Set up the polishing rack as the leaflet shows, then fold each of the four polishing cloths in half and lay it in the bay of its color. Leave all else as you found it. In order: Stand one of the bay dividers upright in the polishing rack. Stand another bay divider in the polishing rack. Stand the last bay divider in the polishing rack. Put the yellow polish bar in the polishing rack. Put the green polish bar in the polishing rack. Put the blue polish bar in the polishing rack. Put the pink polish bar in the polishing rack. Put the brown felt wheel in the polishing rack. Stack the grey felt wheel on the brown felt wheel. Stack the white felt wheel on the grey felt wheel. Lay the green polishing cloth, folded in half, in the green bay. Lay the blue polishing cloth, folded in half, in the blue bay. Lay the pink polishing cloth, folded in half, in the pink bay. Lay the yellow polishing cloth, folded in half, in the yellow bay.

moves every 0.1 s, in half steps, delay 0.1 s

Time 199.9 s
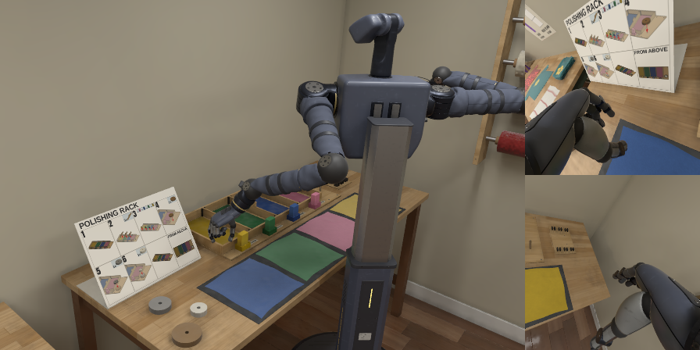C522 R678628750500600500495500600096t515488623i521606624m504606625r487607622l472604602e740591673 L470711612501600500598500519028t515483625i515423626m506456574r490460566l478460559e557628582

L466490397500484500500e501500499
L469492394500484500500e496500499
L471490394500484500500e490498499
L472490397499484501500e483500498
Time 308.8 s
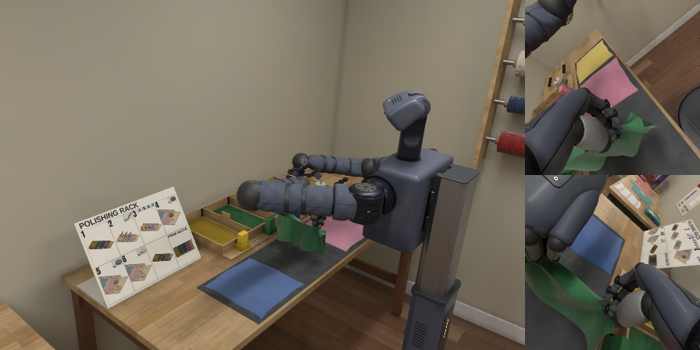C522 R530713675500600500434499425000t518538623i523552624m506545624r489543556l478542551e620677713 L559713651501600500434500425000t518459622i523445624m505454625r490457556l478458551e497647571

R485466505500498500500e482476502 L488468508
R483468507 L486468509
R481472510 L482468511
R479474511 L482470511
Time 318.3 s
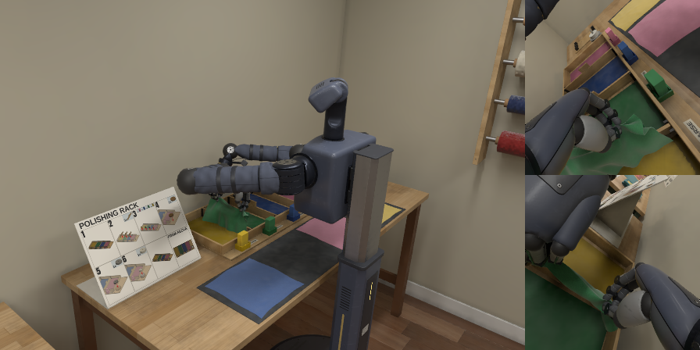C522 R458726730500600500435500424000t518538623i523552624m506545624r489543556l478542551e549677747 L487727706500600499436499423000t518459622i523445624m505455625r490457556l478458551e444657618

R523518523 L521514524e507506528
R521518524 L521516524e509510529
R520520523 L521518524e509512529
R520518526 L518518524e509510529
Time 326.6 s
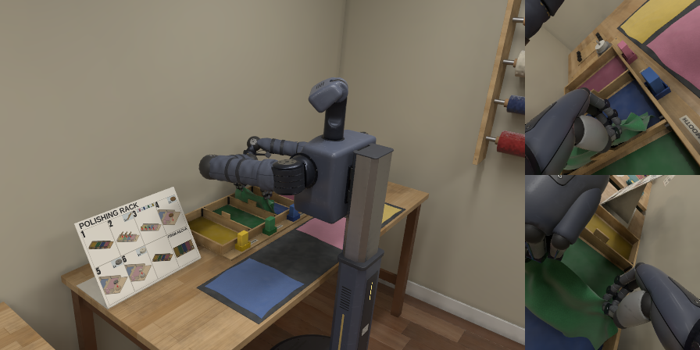C522 R482726760500600499436499423000t518538623i523552624m506545624r489543556l478542551e571677760 L512726736500600501436500423000t518459622i523445624m505455625r490457556l478458551e458658651

R483512480 L480512477
R483514480 L483512477e488500481
R482512478 L485514478e489500482
R483512480 L486514480e491504484
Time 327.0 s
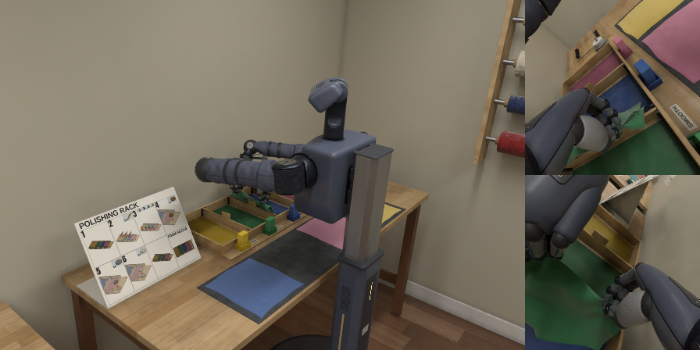C522 R478730755500600500436499423000t518538623i523552624m506545624r489543556l478542551e567679758 L507729730500600501436500423000t518459622i523445624m505455625r490457556l478458551e455659646

R483514480 L486516480
R485518481 L486520482
R486518482 L485522484
R486520482 L486524485
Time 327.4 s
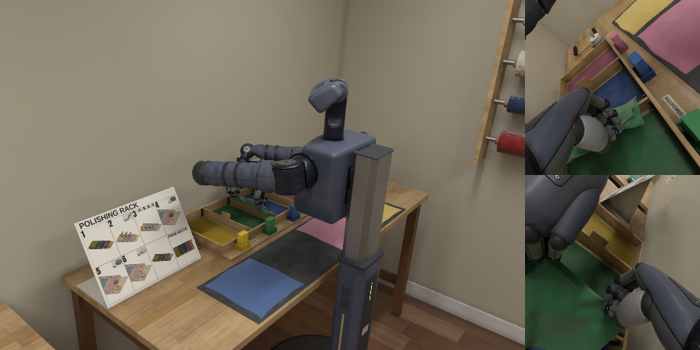C522 R475733751500600500436499423000t518538623i523552624m506545624r489543556l478542551e565681756 L505733727500600500436500423000t518459622i523445624m505455625r490457556l478458551e453660643

R488522487 L489524488
R489526488 L490526491
R489526488 L490526491
R489524488 L488524489
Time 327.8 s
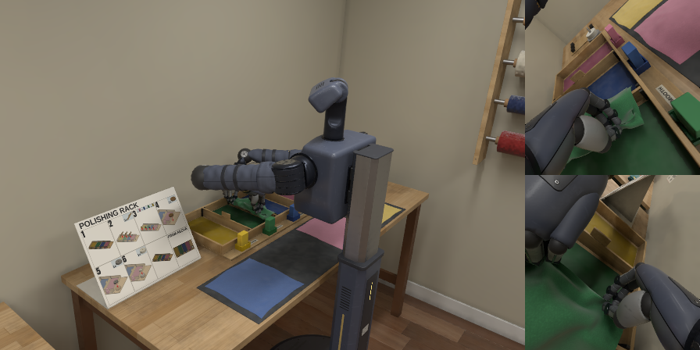C522 R472739748500600499436499423000t518538623i523552624m506545624r489543556l478542551e561683753 L502739724500600500436500423000t518459622i523445624m505455625r490457556l478458551e453664639

R488522487 L486522485
R486518482 L486518482
R483514480 L485514481
R482508478e484496491 L483510480e492498482
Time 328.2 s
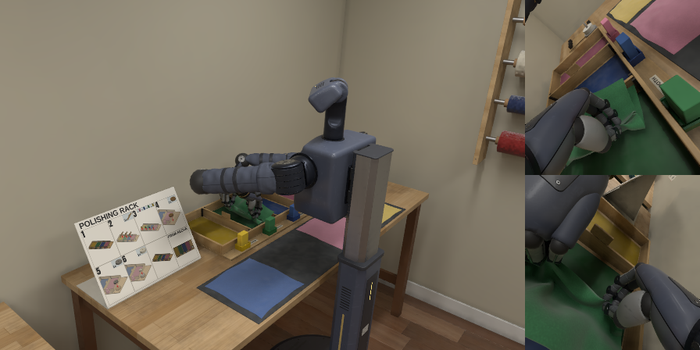C522 R469743744500600499436499423000t518538623i523552624m506545624r489543556l478542551e559685751 L499743721500600500436500423000t518459622i523445624m505455625r490457556l478458551e452666637

R482504478 L482504478
R482502478 L480502477
R482502478 L482504476
R479502479 L483504474
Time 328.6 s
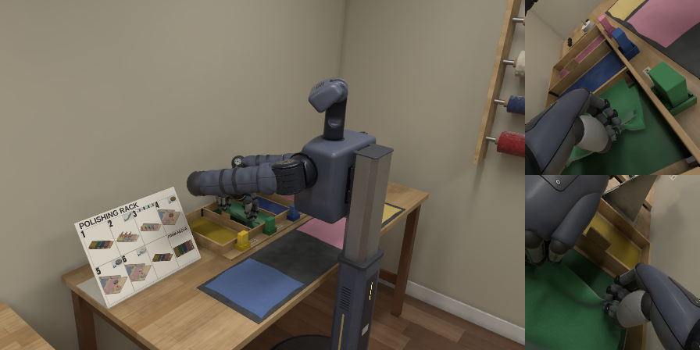C522 R465744740500600500436499423000t518538623i523552624m506545624r489543556l478542551e555684748 L495744716500600501436500423000t518459622i523445624m505455625r490457556l478458551e450666632

R478500480 L483502477
R483500483 L486502482
R492500488 L491502486
R497500495 L495500493
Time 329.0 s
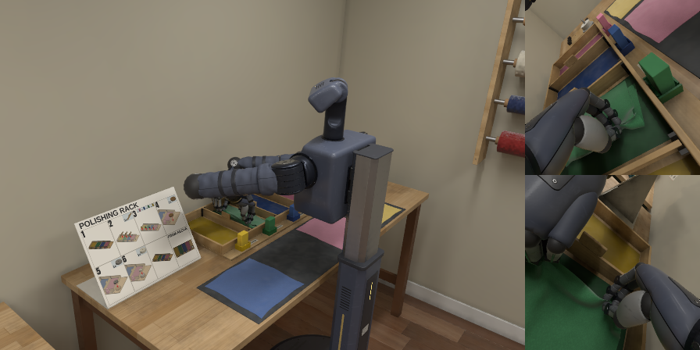C522 R461744735500600500436500423000t518538623i523552624m506545624r489543556l478542551e551684745 L491745711500600501436500423000t518459622i523445624m505455625r490457556l478458551e448666626

R499500499
hold
hold
R501500499 L498502496
R503502500 L495504493
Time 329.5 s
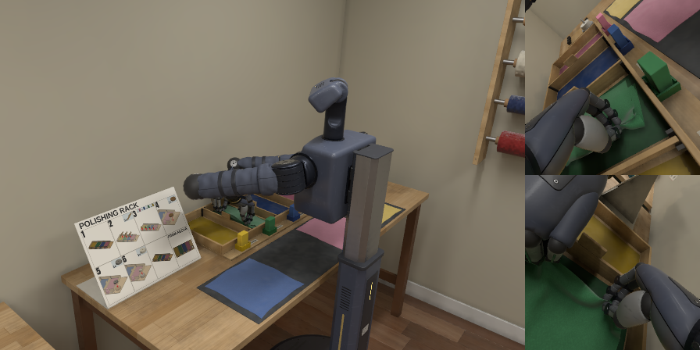C522 R461744735500600500436499423000t518538623i523552624m506545624r489543556l478542551e551684745 L491745711500600500436500423000t518459622i523445624m505455625r490457556l478458551e448666625

R503504500 L492506491
R501504499 L493504493
L496502496
hold
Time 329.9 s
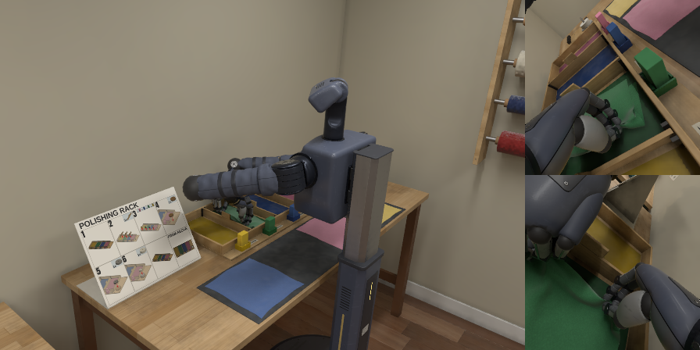C522 R462745735500600500436499423000t518538623i523552624m505545624r489543556l478542551e551685745 L489746710500600500436500423000t518459622i523445624m505455625r490457556l478458551e448667624

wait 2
R500500500t500517493i498493497m499493495r500500501 Lt500485494i499507498m500508495l500500501
Rt498506498i500502500m501504499r501498503l501499503 Lt499496498i500500499m501497498r500502504
Rt497494501i500511501m500517501r500499505l501498507 Lt498508502i501493501m502485501r500503508l501502505
Rt496489502i501514502m499516501r500498505l500499505 Lt497513502i501490501m502481501r500502506l501503507
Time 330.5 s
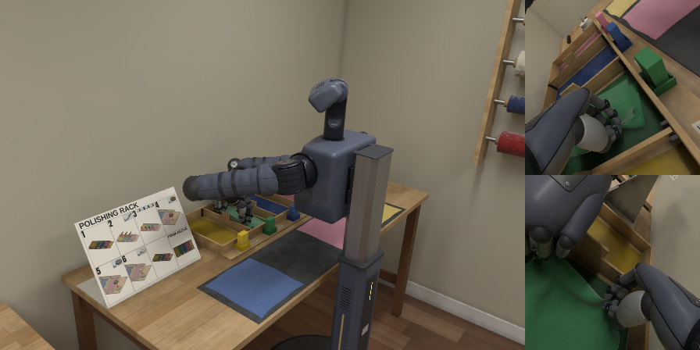C522 R462745735500600500436499423000t519539623i523554624m507548624r490542558l479541553e551685744 L489746709500600500436500423000t518458622i523444624m504453624r490458558l478458552e448667623

Rt496485502i500513501m499520501l500499503 Lt497516503i501490501m502481501l501502506
Rt499492501i500506501m500510501r500500502l500500502 Lt498509501i500495500m501486500r500500502l500501504
Rm500504500r500500502 Lt499503500i500499500m501490500r500500502
Rr500500502 Lm500494501r500500502
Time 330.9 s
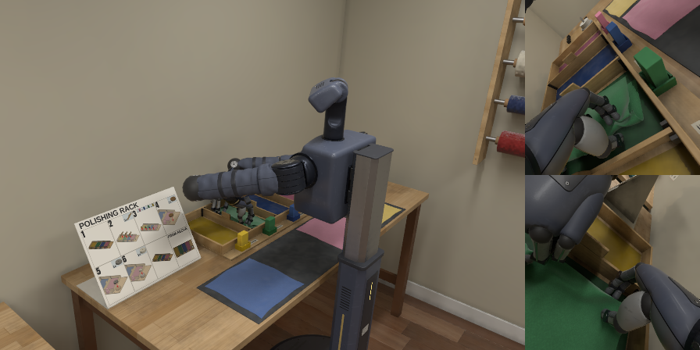C522 R462745735500600500436499423025t515527624i523567626m506567625r490541562l478540558e551685744 L489746709500600500436500423024t515472624i524434625m507432624r490460564l479461559e448667623

Rr500500502l500500501 Lt500499500m500497501r500500502
Rr500500502 Lm500499501
R500498500 L500498500m500501501
R500496500l501499501 L499494499m500502501
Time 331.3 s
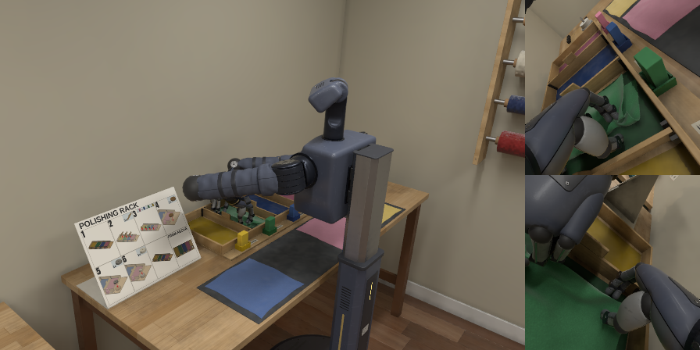C522 R462745735500600500436499423025t515527624i523567626m506566625r490541565l478540559e551685744 L489746709500600500436500423025t515472624i524434625m507430625r490460566l478461559e448667623

R499492499r500499501 L500490500m500503500
R499486499 L501486501m500503500
R500480500 L500480500m500503499
R501474501 L499474499e496480499
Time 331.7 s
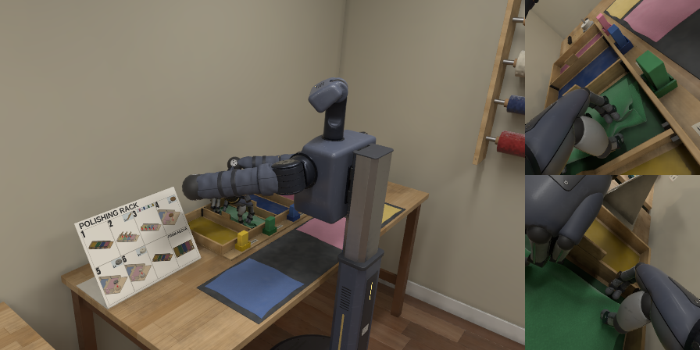C522 R461743734499600500436499423025t515527624i523567626m506566625r490540566l479539560e551684745 L489743709500600500436500423023t515472624i524434625m507433625r490460566l478461559e447666623

R501466499 L499468499e494476497
R501460499 L500462497e494476495
R503452500 L503452500e494474495
R504438504 L503440505e494468500
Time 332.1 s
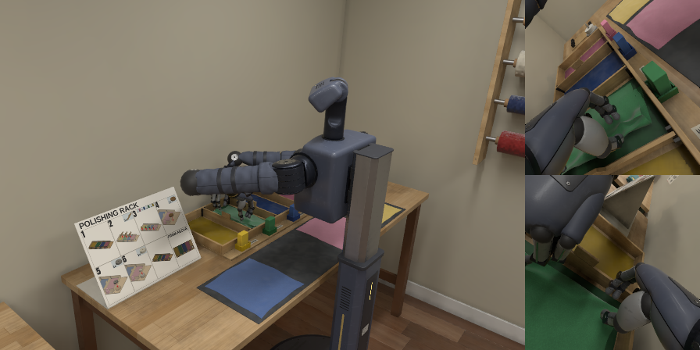C522 R462735734499600500436499423025t515527624i523567626m506566625r490540566l479539560e552682747 L489735709500600500436500423022t515472624i524434625m507434625r490460566l478461559e446661622

R509430508 L505430507e494464500
R511426512 L505424507e496462499
R510428509 L506426505e497462500
R509434505 L509430505e499462504
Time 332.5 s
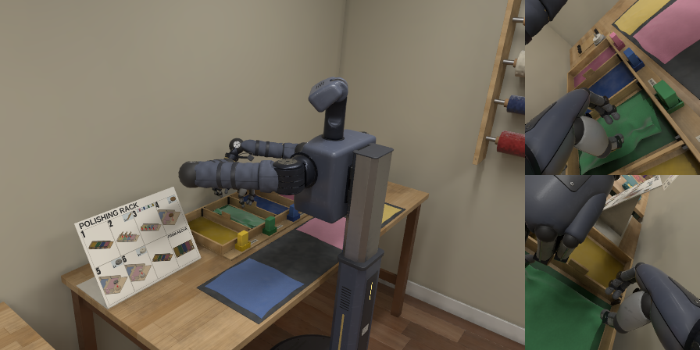C522 R464717737499600500436499423025t515527624i523567626m506566625r490540566l479539560e555674753 L490718711500600501436500423022t515472624i524434625m507434625r490460566l478461559e445651622

R506452503 L510448504
R503476503 L506476503
hold
hold
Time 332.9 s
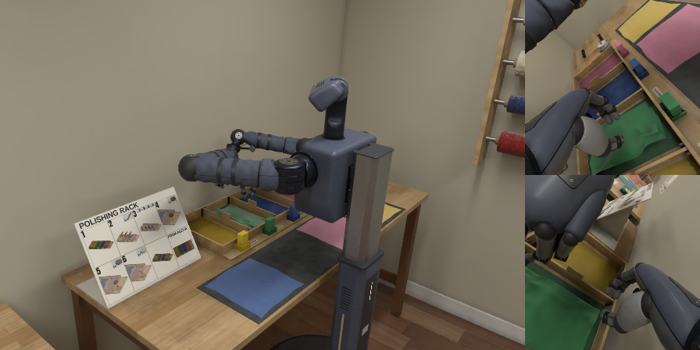C522 R465711737499600500436499423025t515527624i523567626m506566625r490540566l479539560e555671754 L491711711500600500436500423022t515472624i524434625m507434625r490460566l478461559e445647622

hold
L501500499 B497500503
R500500500 B488500513
B476499527
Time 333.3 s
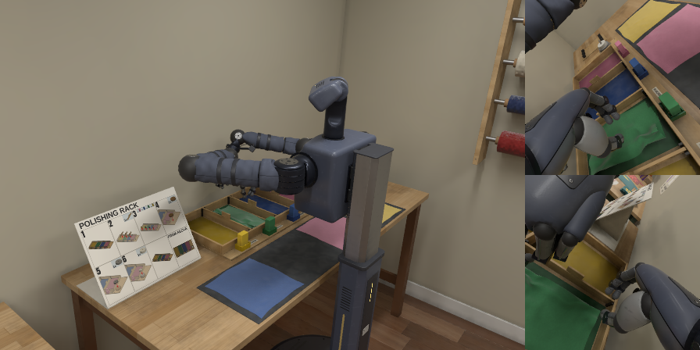C522 R464712735500600499437499422025t515527624i523567626m506566625r490540566l479539560e555671753 L492711709500600500437500422022t515472624i524434625m507434625r490460566l478461559e446647619

R502494491 B464499540
B454498550
R505494491 L505496491 B446497559
B441496565
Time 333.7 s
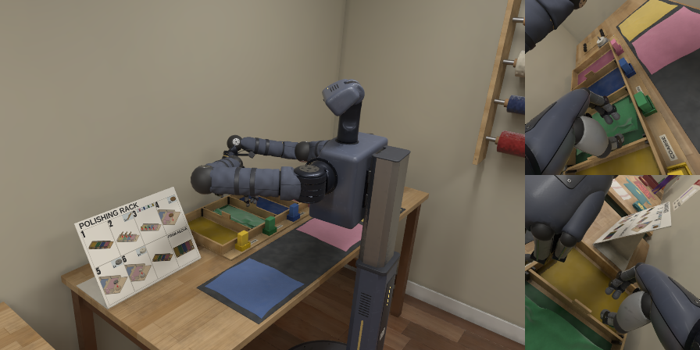C522 R465711709500600499448499415025t515527624i523567626m506566625r490540566l479539560e554671742 L496711688500600500448500415022t515472624i524434625m507434625r490460566l478461559e459647598

L501500499 B439496567
B439496566
B441497563
B446497557
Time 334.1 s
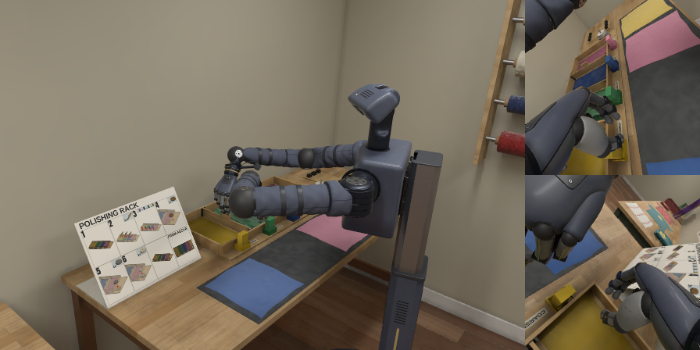C522 R475711669500600500466500406025t515527624i523567626m506566625r490540566l479539560e554671719 L509711654500600500466500406022t515472624i524434625m507434625r490460566l478461559e491648558

B454498549
B464498538
R495504506 L495502506 B476499526
R495504506 L495502506 B489499512
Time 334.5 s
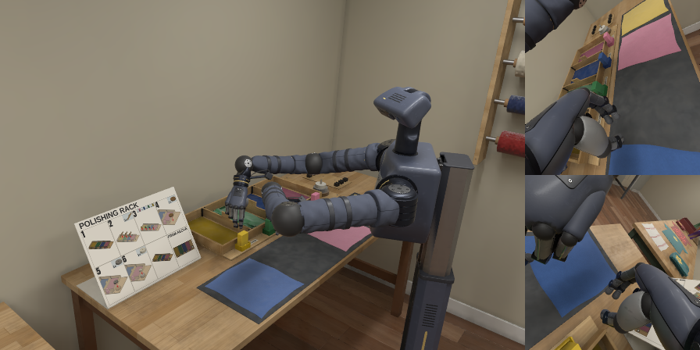C522 R487710642499600500481500402025t515527624i523567626m506566625r490540566l479539560e558671701 L524711632499600501481501402022t515472624i524435625m507434625r490460566l478461559e525648532

R495504509
R495504506 L495504506
hold
hold
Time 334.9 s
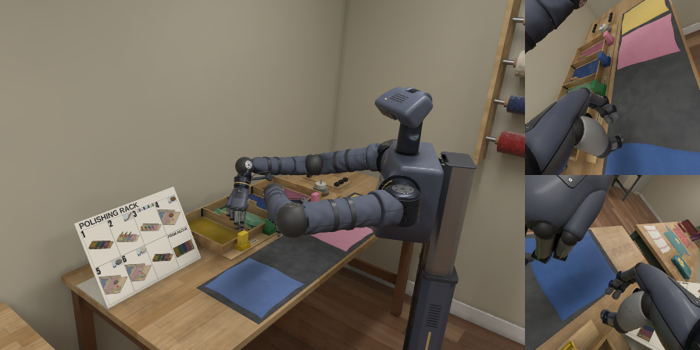C522 R487711643500600499481499402025t515527624i523567626m506566625r490540566l479539560e559671701 L523711633500600500481500402022t515472624i524435625m507434625r490460566l478461559e525648532

hold
hold
hold
R498504496500502500500t500499500i500501500m500502500 L497504492500502500500t500503500i500498500m500498500
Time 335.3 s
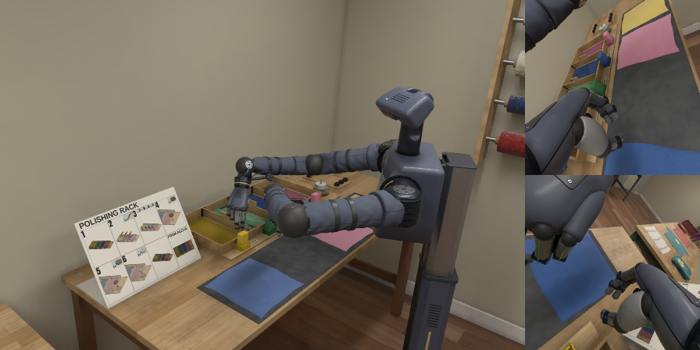C522 R487711642500600499481499402025t515527624i523567626m506566625r490540566l479539560e559671701 L523711632500600500481500402022t515472624i524435625m507434625r490460566l478461559e525648532

R499506486500506500500t500491500i500509500m500509500 L497508479500506500500t500510500i500490500m500491500
R500510473500508500500 L498510466500508500500
R498514469500510500500t500493500 L496512459500510500500
R497520470500512500500 L492514455500512500500
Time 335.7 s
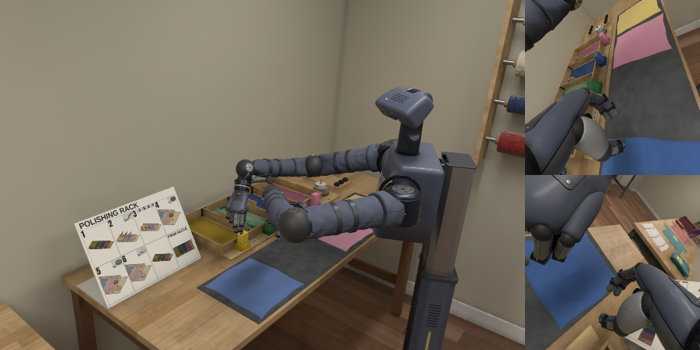C522 R487713638500600499477499403040t515519625i523574626m506574625r490540566l479539560e558672700 L523713627500600500477500403039t515480624i524426625m507426625r490460566l478461559e526649528

R495522469500512500500 L490516454500512500500
R497522470500512500500 L492518455500512500500
R500522473500512500500 L496520456500512500500
R501524474500512500500 L498520458500512500500e513506474
